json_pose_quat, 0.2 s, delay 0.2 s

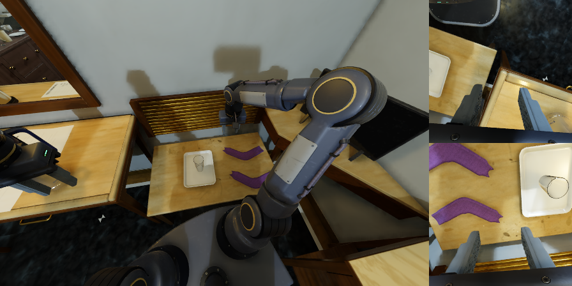R 439 -302 848, 9 -4 -100, 33 94 0, 52. L 321 259 1022, 0 0 -100, 0 100 0, 46. Base. Head -25 52. Camera 40 -32 1362, 56 -26 -79, -42 -91 0
{"right": {"position": [0.439, -0.302, 0.848], "rotation": [0.047, 0.167, 0.985, -0.010], "gripper": 0.052}, "left": {"position": [0.321, 0.259, 1.022], "rotation": [0.001, 0.000, -1.000, -0.002], "gripper": 0.046}, "base": [0.000, 0.000, 0.000], "head": [-0.436, 0.908]}

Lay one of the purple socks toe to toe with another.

{"right": {"position": [0.477, -0.329, 0.756], "rotation": [0.081, 0.275, 0.958, -0.022]}}
